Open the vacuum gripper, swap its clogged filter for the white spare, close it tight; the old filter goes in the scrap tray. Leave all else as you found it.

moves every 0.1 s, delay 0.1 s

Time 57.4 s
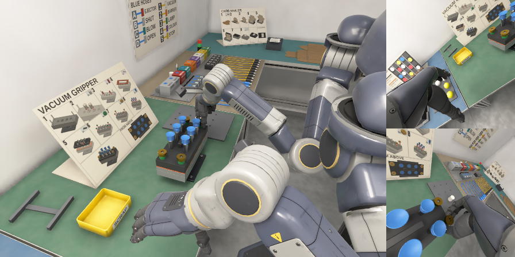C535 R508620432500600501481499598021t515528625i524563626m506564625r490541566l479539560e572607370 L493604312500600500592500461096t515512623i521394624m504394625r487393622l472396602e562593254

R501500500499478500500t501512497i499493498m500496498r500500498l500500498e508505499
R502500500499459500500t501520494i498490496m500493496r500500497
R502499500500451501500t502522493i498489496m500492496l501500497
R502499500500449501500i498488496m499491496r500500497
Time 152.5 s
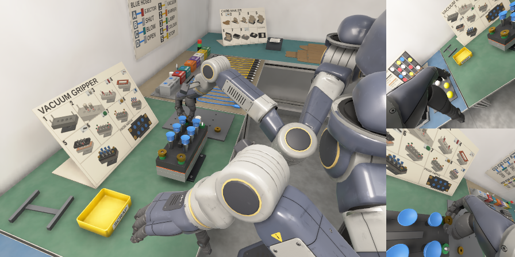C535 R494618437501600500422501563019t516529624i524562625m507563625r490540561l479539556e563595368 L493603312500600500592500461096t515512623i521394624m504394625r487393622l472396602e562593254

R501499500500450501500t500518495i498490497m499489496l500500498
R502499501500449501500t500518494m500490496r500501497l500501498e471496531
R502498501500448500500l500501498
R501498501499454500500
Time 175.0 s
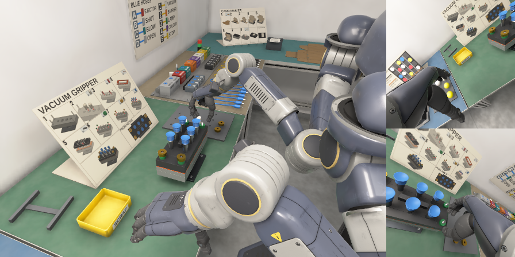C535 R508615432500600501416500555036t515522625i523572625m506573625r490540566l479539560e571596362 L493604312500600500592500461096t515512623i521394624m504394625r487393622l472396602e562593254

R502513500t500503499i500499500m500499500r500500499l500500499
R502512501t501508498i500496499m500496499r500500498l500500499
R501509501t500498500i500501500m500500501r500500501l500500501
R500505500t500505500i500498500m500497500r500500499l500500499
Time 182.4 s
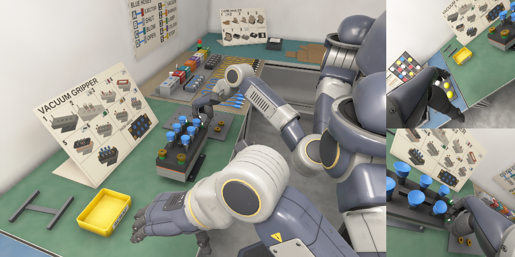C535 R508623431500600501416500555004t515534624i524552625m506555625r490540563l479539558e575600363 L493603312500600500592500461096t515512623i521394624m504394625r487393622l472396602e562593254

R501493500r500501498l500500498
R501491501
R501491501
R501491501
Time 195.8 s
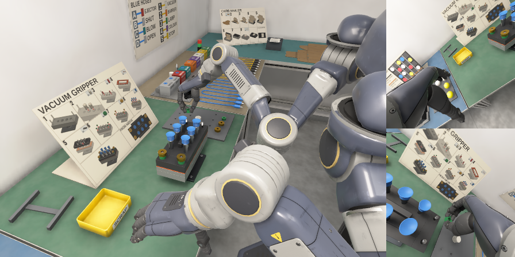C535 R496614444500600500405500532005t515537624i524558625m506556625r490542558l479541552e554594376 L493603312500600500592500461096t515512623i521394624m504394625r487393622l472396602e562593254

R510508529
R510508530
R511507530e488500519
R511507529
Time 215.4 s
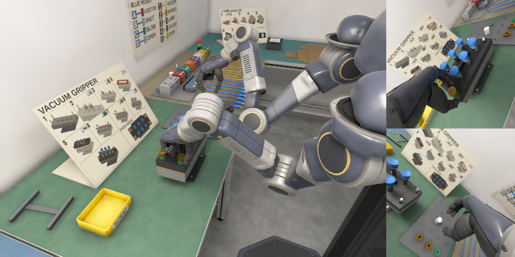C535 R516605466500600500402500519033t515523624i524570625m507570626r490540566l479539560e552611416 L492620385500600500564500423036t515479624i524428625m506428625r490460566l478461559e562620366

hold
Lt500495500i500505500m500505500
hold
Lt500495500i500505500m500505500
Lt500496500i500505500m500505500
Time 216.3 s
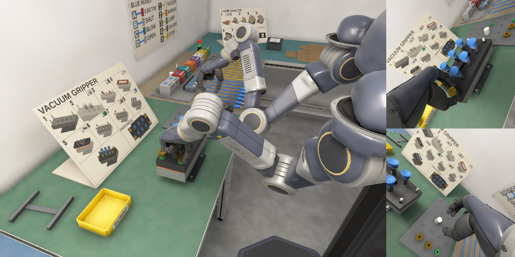C535 R516605466500600500402500519033t515523624i524570625m507570626r490540566l479539560e552611416 L492620385500600500564500423021t515472625i524437626m506436626r490460566l478461559e561620366

Lt501484495i499507497m500507496r500500497l501499497
Lt502480493i498510496m500510495
L501500499500488500500r500500497l500500497
L501500500500467500500t502481494i498510497m500510496r500500497
L501499500499454500500l500500498e528501498
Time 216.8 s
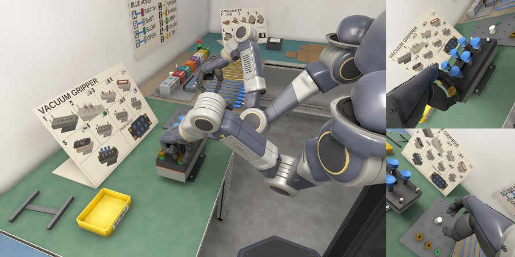C535 R516605466500600500402500519033t515523624i524570625m507570626r490540566l479539560e552611416 L492620385501600500575499434018t515470624i524438625m506437625r490460562l479460556e563620365

L501499499499450500500r500500497l501499498
L501500499500449501500
L501500499500449501500r500499497l500499498
L501499500499449500500
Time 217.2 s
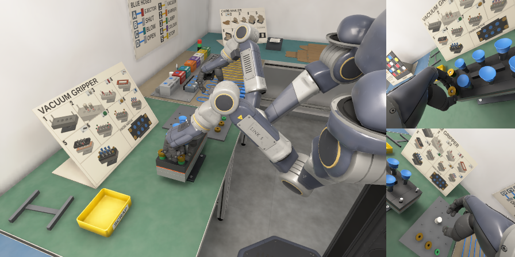C535 R517605466500600500402500520033t515523624i524570625m507570626r490540566l479539560e552611416 L492620385500600500600500504018t515470624i524437625m506437625r490460559l479460553e573619366

L501500500499448500500
L501499499500460500500r500499498l500499499e496480522
L501499499500482500500
L501499499500496500500
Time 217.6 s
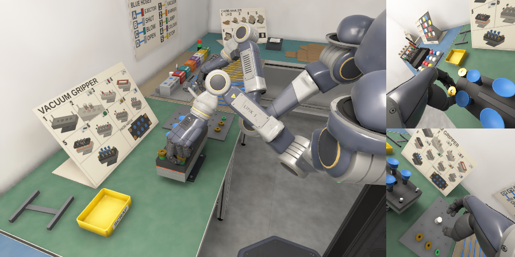C535 R516606466500600500402500519033t515523624i524570625m507570626r490540566l479539560e552611416 L492620385500600500577500563018t515470624i524437625m506437625r490459557l478459552e574611375

Lr500498499l500500499
hold
Lt501490497i499505498m500505498r499500500
Lt499500500i500501500m500501500r500501500l500500501
Lt500502500i500499500m500499500
Lt500503500i500497500m500497500r500501500
Lt500503500i500496500m500496500
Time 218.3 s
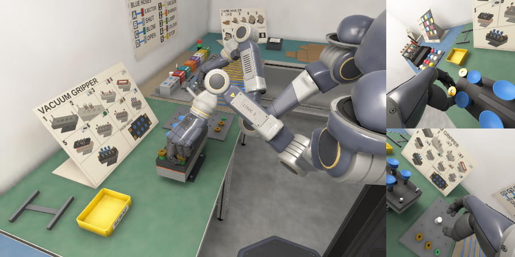C535 R516605466500600500402499519033t515523624i524570625m507570626r490540566l479539560e552611416 L492620385500600500577500564021t514472624i524436626m506436625r490458556l478458551e573611375

Lt500506500i500492500m500493500r500501502l500500501
Li499494500r500501504l501503503
Lr500501507l501501503
Ll501502504
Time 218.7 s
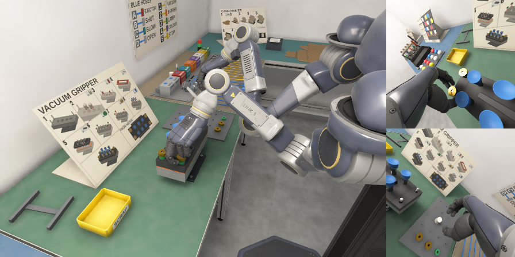C535 R517605466500600500402499519033t515523624i524570625m507570626r490540566l479539560e552611416 L492620385500600500577500564033t514477624i524429625m506429625r490459558l478459553e573611375

Ll501502503
L501500499500511500500r500500502l501501503
L501500499500532500500r500500502l500500502
L501500499500546500500r500500502
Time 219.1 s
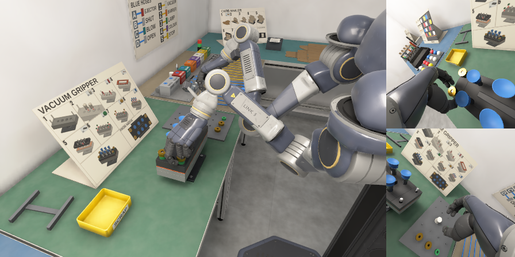C535 R516605466500600500402500519033t515523624i524570625m507570626r490540566l479539560e552611416 L492620385500600500581500558036t514478624i523428625m506428625r490460564l479462557e574612374

L501500498501551500500l500500501
L500500498501551500500l500500501e493512486
L500499499500551500500
L500499499500551500500
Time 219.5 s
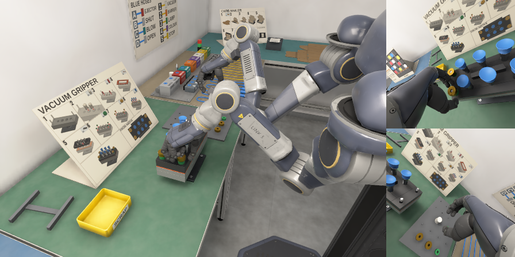C535 R517605466500600500402499519033t515523624i524570625m507570626r490540566l479539560e552611416 L492620385501600500599499488036t514479624i523428625m506428625r490460566l479462559e574619366

L501500499500551500500
L501500498501539500500
L500499498501519500500
hold
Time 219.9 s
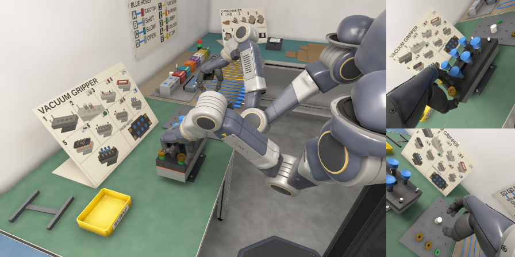C535 R516605466500600500402500519033t515523624i524570625m507570626r490540566l479539560e552611416 L492620385500600499567500426036t514479624i523428625m506428625r490460566l479461559e563620366

hold
hold
hold
Lt501496500i500505500m500505500
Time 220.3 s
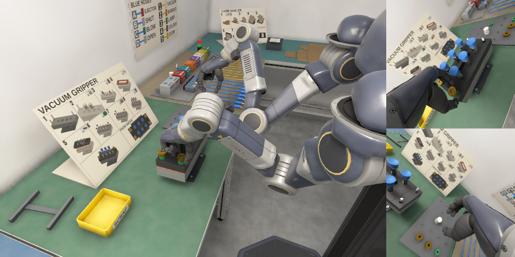C535 R517605466500600500402499519033t515523624i524570625m507570626r490540566l479539560e552611416 L492620385500600500564500423036t514479624i523428625m506428625r490460566l479461559e562619366

hold
Lt500496500i500505500m500505500
Lt500497500i500505500m500505500
Lt500497500i500505500m500505500
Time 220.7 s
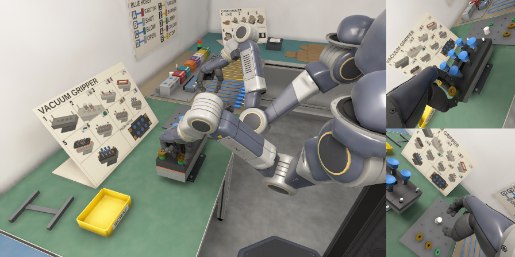C535 R516605466500600500402500519033t515523624i524570625m507570626r490540566l479539560e552611416 L492620385500600500564500423026t515474624i523433625m506433625r490460566l479461559e562619366

Lt500497500i500506500m500505500
Lt500497500i500500499m500500499
Lt500498500i500503499m500503499
Lt501491498i499507498m500506498r500499498l500499499
Lt501484495i498511497m499510496r500500497l501500497
L501500499500488500500t502482494i498511496m499511495r500500497l501499497e510500501
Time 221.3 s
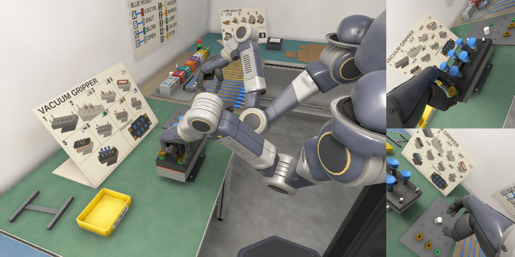C535 R516605466500600500402500519033t515523624i524570625m507570626r490540566l479539560e552611416 L492620385500600500564500423020t515471624i524436626m507436626r490460565l479461559e562619366

L501500499500467500500t502481494i498512497m499511496r500500497
L501499499500454500500r500500497l500500498
L501499499500450500500r500500497l500500498
L501500499500449500500r500500497l500500498e520492508
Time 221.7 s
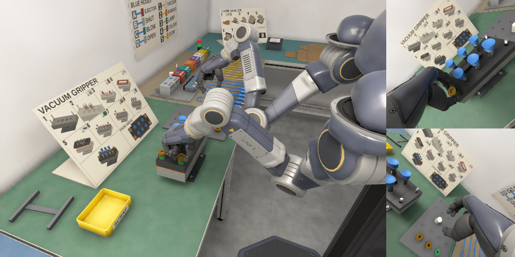C535 R517605466500600500402500519033t515523624i524570625m507570626r490540566l479539560e552611416 L492620385501600500590499456018t515470624i524437626m505438625r490460561l479460556e570620365

L502500499499448500500
L502500500499448500500i498511496r500499498l500499498
L501500500499449500500
L501499499499461500500
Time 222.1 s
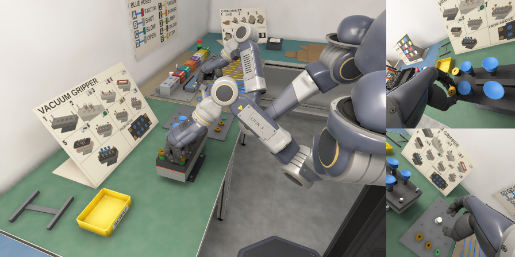C535 R516605466500600500402500519033t515523624i524570625m507570626r490540566l479539560e552611416 L492620385500600500594500533017t515470624i524438626m505438625r490460558l479460553e575615371

L501499499500481500500t502482494m501509496r500499498l500499499
hold
hold
Lt501486496i498508497m500507497r499499500
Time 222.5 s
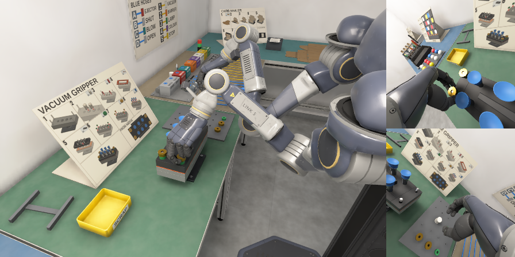C535 R516605466500600500402500519033t515523624i524570625m507570626r490540566l479539560e552611416 L492620385500600500576500565018t515471624i524438626m506438625r490458556l478459552e574611376

Lt500495499i499503499m500502499r499500500
Lt500501500i500499500m500499500r500501500
Lt500502500i500498500m500498500
Lt500503500i500497500m500497500r501500500
Lt500504500i500497500m500496500
Lt500506500i500492500m500491500r500501502l501502502
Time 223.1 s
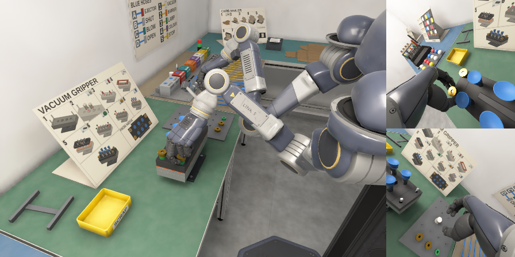C535 R516605466500600500402499519033t515523624i524570625m507570626r490540566l479539560e552611416 L492619385500600500577500564024t515474624i524434626m506434626r491459556l478459551e573610376

L501500499t500504500i500494500m500494500r499501506l500502506
Lr499501505
Ll500500503
L501500499500504500500r500500502l500500502
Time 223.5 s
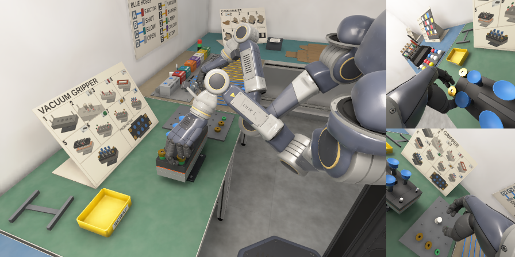C535 R516605466500600500402500519033t515523624i524570625m507570626r490540566l479539560e552611416 L492620385500600500577500564035t515478624i524428626m506428626r490460562l478461557e574611376

L501500499500522500500r500500502
L501500499500541500500r500500502l500500502e508516482
L501499498500549500500r500500502
L500499498500551500500r500500502l501500501
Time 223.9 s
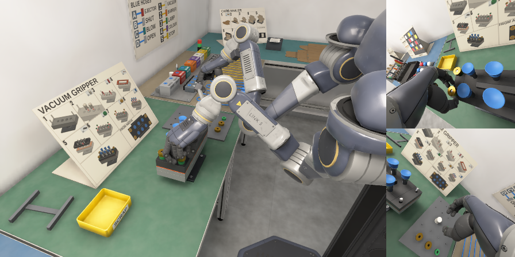C535 R517605466500600500402500519033t515523624i524570625m507570626r490540566l479539560e552611416 L492620385501600500596499527036t515478624i524428626m506428626r490460564l478461559e576615371

L500500499500551500500
L500500499501551500500
L500499499501551500500
L501499499501547500500e471495507
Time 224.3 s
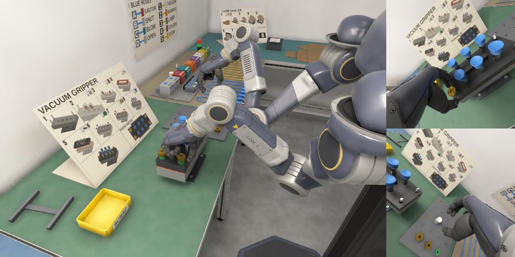C535 R516605466500600500402500519033t515523624i524570625m507570626r490540566l479539560e552611416 L492620385500600499587499451036t515478624i524428626m506428626r490460566l479461559e571620366

L501499499501529500500
L501500499500510500500
L501500499500502500500
hold
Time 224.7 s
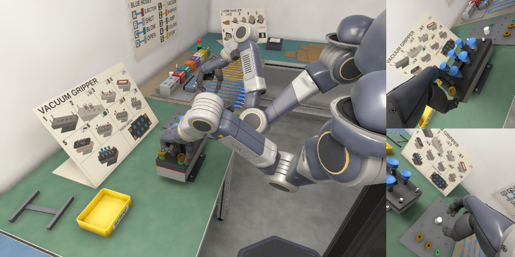C535 R516605466500600500402500519033t515523624i524570625m507570626r490540566l479539560e552611416 L492620385499600499564500423036t515478624i524428626m506428626r490460566l479461559e563619367

hold
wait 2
Lt500496501i499506500m500506500
hold
Lt500495500i500507500m500506500
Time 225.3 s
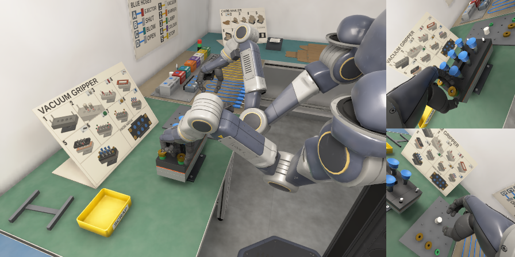C535 R516605466500600500402500519033t515523624i524570625m507570626r490540566l479539560e552611416 L492620385500600500564500423033t515478624i524429626m506429626r490460566l479461559e563619367

Lt500494500i500506500m500506500
Lt500494500i500506500m500506500
Lt500495499i500502499m500501499
Lt501495498i499504498m500503498
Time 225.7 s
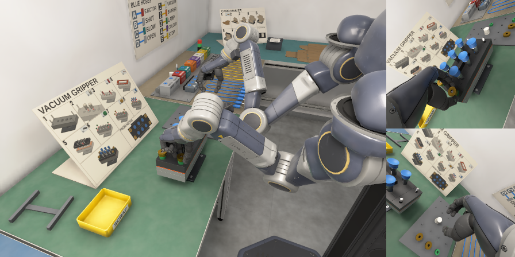C535 R516605466500600500402500519033t515523624i524570625m507570626r490540566l479539560e552611416 L492620385500600500564500423021t515472625i524436626m506436626r490460566l479461559e563618367

Lt501487496i499508498m500507497r500499498l500500498
Lt502481494i498511497m499511496r500500497
Lt502480494i498512497r500500497l501500497
L501499499500488500500m499510496r500500497
L501499499500467500500m500510496r500500497l501500498
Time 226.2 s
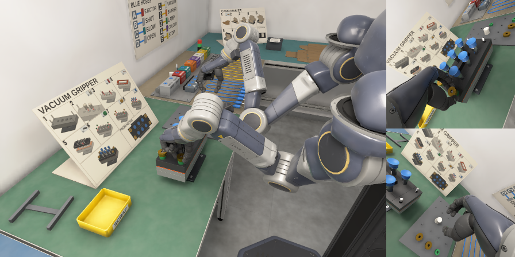C535 R516605466500600500402500519033t515523624i524570625m507570626r490540566l479539560e552611416 L492620385500600500566500425018t515470624i524437626m506437625r490460563l479461557e563619367

L501500499500453500500t502483495i499510497m500508497r500500497l500500498
L501500499500450500500t502485495i499508497m500507497r500500497l500500498e526496502
L501499499499449500500t502483495i498510497m500508497l500500498
L501500499499449500500t502481494i497511496m500509496r500499497l500499498
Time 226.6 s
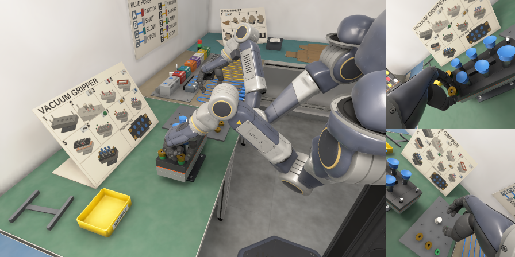C535 R517605466500600500402499520033t515523624i524570625m507570626r490540566l479539560e552611416 L492620385501600500600499494018t514470624i525437626m506437625r490460559l479461554e575618368

L501500499500449500500m500510496l500499498
L501499499500449500500
L501499499499460500500r500499499l500499499
L501499499499481500500
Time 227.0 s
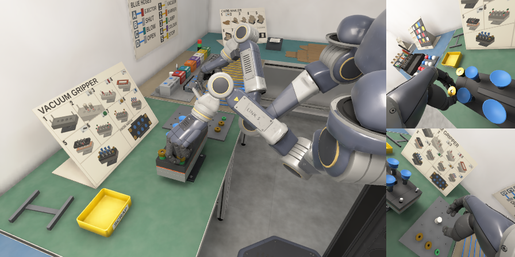C535 R516605466500600500402500519033t515523624i524570625m507570626r490540566l479539560e552611416 L492620385500600500582500557018t514470624i524437626m506437625r490459557l479460552e575612374

Lt502484495i498510497m500508497r500499499l500499499
Lt502487496i499508497m500507497r499499499
Lr499498499
Lt501493498i499504499m500504499r500499500
Lt499500500i499500500m500500501r501501501
Lt500501500i499499500m500498500
Lt500502500i500498500m500497499r500501500
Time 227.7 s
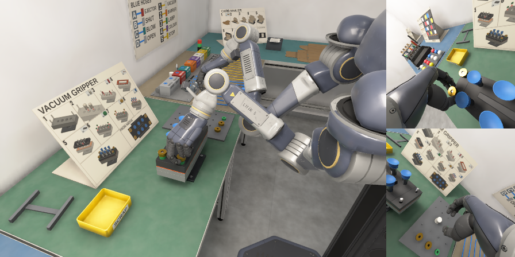C535 R516605466500600500402500519033t515523624i524570625m507570626r490540566l479539560e552611416 L492620385500600499577500564020t514472624i524436626m506436626r491458556l478458551e574610376

Lt500503500i500497500m500496499
Lt500507500i500492500m500492500r500501502l500501502
Lt500505500m500494500r500502503l500501503
Li500496500r500501506l501503504
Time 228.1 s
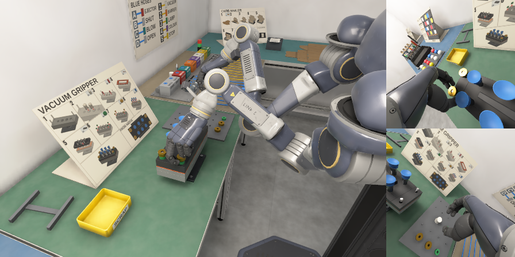C535 R517605466500600500402499519033t515523624i524570625m507570626r490540566l479539560e552611416 L492619385501600499577500564032t514477624i524430626m506429625r491459558l478459552e574610376

Ll501501505
Lt501501500r500501503
L501500499500511500500r500500502l500500503
L501500499501532500500r500500502e508513486
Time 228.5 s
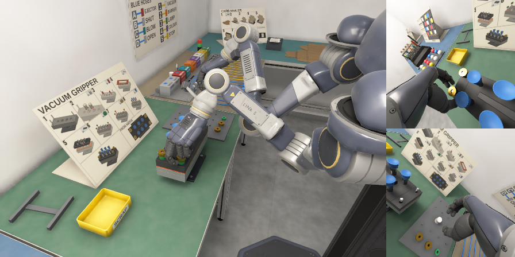C535 R516605466500600500402500519033t515523624i524570625m507570626r490540566l479539560e552611416 L492620385501600499578500562036t515478624i524428626m506428625r491461563l479461557e574610376

L501500499501547500500l500500502
L501499498500551500500r500500502
L500499498500551501500l500500501
L499499499501551501500
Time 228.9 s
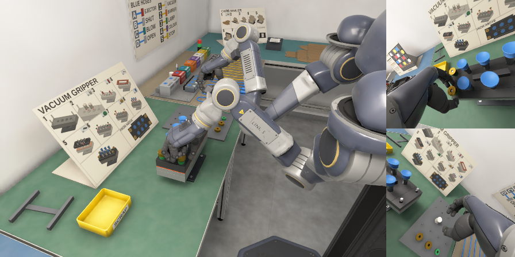C535 R517605466500600500402499519033t515523624i524570625m507570626r490540566l479539560e552611416 L492620385501600499600499497036t515479624i524428626m506428625r491460565l479461559e576617369

L500500499501551500500e477502501
L501499499500551500500
L501499499501539500500
L500499499501519500500
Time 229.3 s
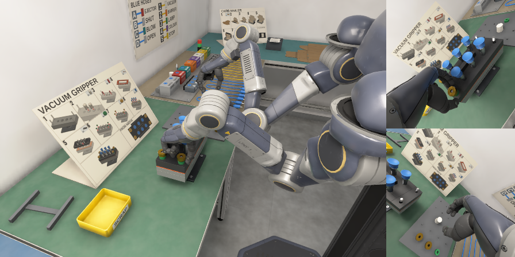C535 R516605466500600500402500519033t515523624i524570625m507570626r490540566l479539560e552611416 L492620385499600499571500430036t515479624i524428626m506428625r491460566l479461560e566619368

hold
hold
hold
Lt500495500i500506499m500505500
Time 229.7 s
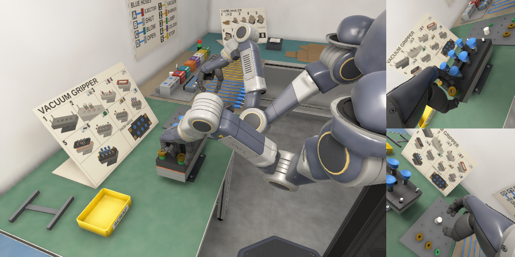C535 R517605466500600500402499519033t515523624i524570625m507570626r490540566l479539560e552611416 L492619385500600500564500423036t515479624i524428626m506428625r491460566l479461560e563618368

hold
Li500506500m500505500
Lt500496500i500504500m500505500
Lt500496500i500504500m500504500
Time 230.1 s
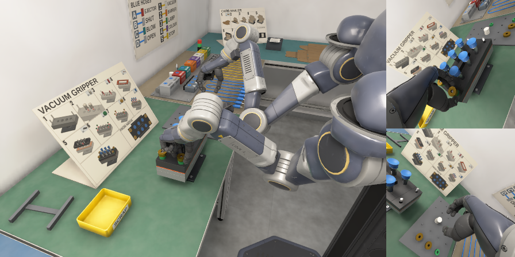C535 R516605466500600500402500519033t515523624i524570625m507570626r490540566l479539560e552611416 L492620385500600500564500423025t515474624i524434625m506433625r491460566l479461560e563618368

Lt500496500i499505500m500505500
Lt499500500i499500500m501500500
Lt500492498i499503499m500503499r499499499l500500499
Lt501485495i499507497m500506497r500500497l500500497
Lt502480494i499510497m499509496r500500497l501500497
L501500499500488500500t502482494r500500497
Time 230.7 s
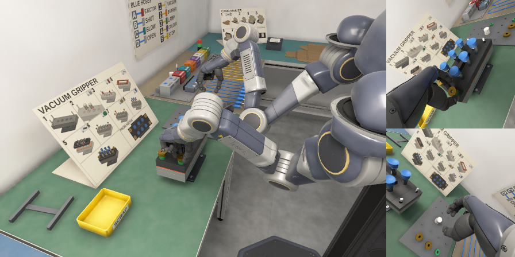C535 R516605466500600500402500519033t515523624i524570625m507570626r490540566l479539560e552611416 L492620385500600500564500423019t515471624i524436625m506436625r490460564l479461558e563618368

L501500500500467500500t502482494i498510497m500509496r500500497l501499498e524501497
L501499500500454500500m500509497r500500497l500500498
L501499499500450500500r500500497l500500498
L501500499499448500500r500499497l500500498
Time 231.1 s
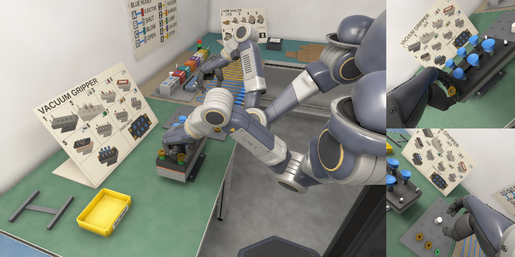C535 R517605466500600500402500519033t515523624i524570625m507570626r490540566l479539560e552611416 L492620385501600500594499465018t515470624i524437625m506437625r490460560l479461555e574618367

L501500499499448500500
L501499499499449500500r500499498l500499498
L500500499500449500500
L500499499500460501500e495480520
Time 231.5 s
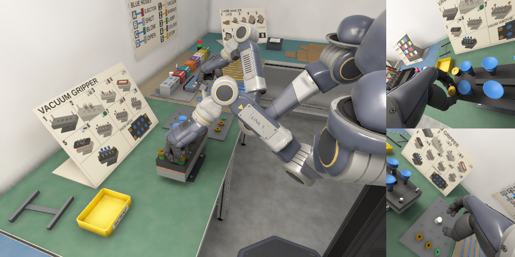C535 R516605466500600500402500520033t515523624i524570625m507570626r490540566l479539560e552611416 L492620385501600500594499533018t515469624i524436625m506437625r490459558l479460553e576614372

L501499499500481501500r499499499l500499499
hold
hold
Lr500498499
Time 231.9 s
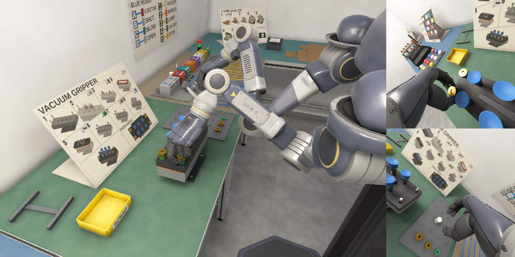C535 R516605466500600500402500519033t515523624i524570625m507570626r490540566l479539560e552611416 L492620385500600500576500564018t515470624i524437625m506437625r490458556l478459551e575609377

hold
Lt501491498i499505499m500504499r500499500
Lt500501500i500501500m500501500r500501500
Lt500501500i500499500m500499500
Lt500502500i500497500m500497500r500501500
Lt500503500i500496500m500496500
Lt500506500i500493500m500492500r500501502l500501501
Li500495500m500494500r500501504l501503503
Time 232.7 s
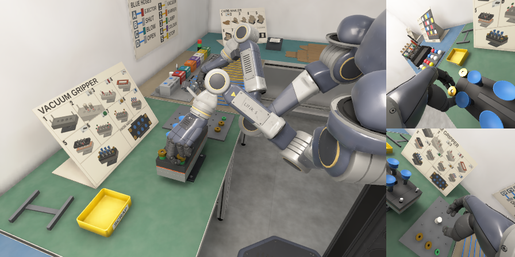C535 R516605466500600500402500519033t515523624i524570625m507570626r490540566l479539560e552611416 L492619385500600500577500564026t515474624i524432625m506433625r490458556l478459551e575609377

Ll501502505
Lr500501506l500500504
Ll500500503
L500500499500512500500r500500504
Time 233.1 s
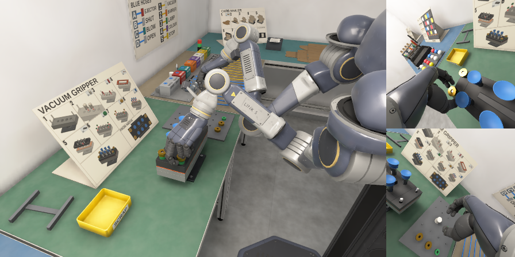C535 R516605466500600500402500519033t515523624i524570625m507570626r490540566l479539560e552611416 L492619385500600500577500564035t515478624i524428625m506428625r490460562l478461556e575609377

L501500499500533500500r500500502l500500502
L501500499500546500500r500500502l500500502
L501499498500550500500
L501499498500551500500
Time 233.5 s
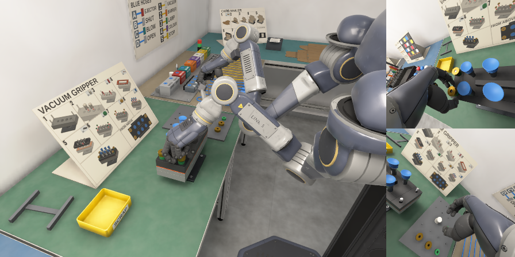C535 R517605466500600500402499519033t515523624i524570625m507570626r490540566l479539560e552611416 L492620385501600500600499508035t515478624i524428625m506428625r490460566l478461559e576616369

L500499499500551500500e485507495
L500499500500551500500
L500499499501551500500
L500499498501540500500
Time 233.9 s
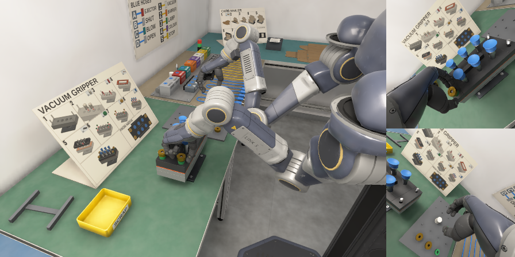C535 R516605466500600500402500519033t515523624i524570625m507570626r490540566l479539560e552611416 L492619385500600499582499443035t515478624i524428625m506428625r490460566l478461559e570618368

L501499499501519500500
hold
hold
L501500499
